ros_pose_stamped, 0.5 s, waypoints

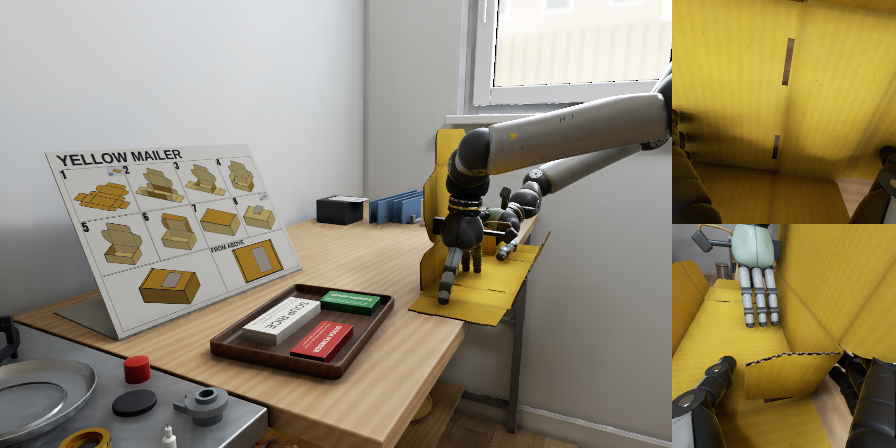R 568 -90 876, 47 83 -29, 88 -40 26, 106, tips 0 -63 145, 23 66 145, 0 61 146, -23 59 147. L 599 125 838, 7 -2 -100, 13 99 -1, 126, tips 0 103 124, 23 -102 128, 0 -102 129, -23 -102 129. Base. Camera 549 1008 1138, 30 -93 -20, -95 -31 -1
right_pose: {position: {x: 0.5676, y: -0.0899, z: 0.8759}, orientation: {x: -0.631, y: -0.496, z: -0.552, w: 0.228}}
right_gripper: {position: 0.1063}
right_thumb: {thumb_x: 0.0000, thumb_y: -0.0626, thumb_z: 0.1446}
right_index: {index_x: 0.0230, index_y: 0.0658, index_z: 0.1453}
right_middle: {middle_x: 0.0000, middle_y: 0.0613, middle_z: 0.1462}
right_ring: {ring_x: -0.0230, ring_y: 0.0587, ring_z: 0.1470}
left_pose: {position: {x: 0.5987, y: 0.1249, z: 0.8382}, orientation: {x: 0.067, y: 0.997, z: -0.010, w: 0.033}}
left_gripper: {position: 0.1261}
left_thumb: {thumb_x: 0.0000, thumb_y: 0.1028, thumb_z: 0.1245}
left_index: {index_x: 0.0230, index_y: -0.1024, index_z: 0.1283}
left_middle: {middle_x: 0.0000, middle_y: -0.1023, middle_z: 0.1285}
left_ring: {ring_x: -0.0230, ring_y: -0.1024, ring_z: 0.1286}
base: {forward: 0.0000, left: 0.0000, turn_left: 0.000}

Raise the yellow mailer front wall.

right_pose: {position: {x: 0.5612, y: -0.0885, z: 0.8737}, orientation: {x: -0.628, y: -0.500, z: -0.553, w: 0.222}}
right_gripper: {position: 0.1036}
right_thumb: {thumb_x: 0.0000, thumb_y: -0.0614, thumb_z: 0.1445}
right_index: {index_x: 0.0230, index_y: 0.0621, index_z: 0.1461}
right_middle: {middle_x: 0.0000, middle_y: 0.0603, middle_z: 0.1466}
right_ring: {ring_x: -0.0230, ring_y: 0.0597, ring_z: 0.1466}
left_pose: {position: {x: 0.5955, y: 0.1270, z: 0.8264}, orientation: {x: 0.061, y: 0.997, z: 0.010, w: 0.035}}
left_thumb: {thumb_x: 0.0000, thumb_y: 0.0978, thumb_z: 0.1295}
left_index: {index_x: 0.0230, index_y: -0.0937, index_z: 0.1348}
left_middle: {middle_x: 0.0000, middle_y: -0.1029, middle_z: 0.1278}
left_ring: {ring_x: -0.0230, ring_y: -0.1020, ring_z: 0.1289}
base: {forward: 0.0001, left: 0.0001, turn_left: 0.000}
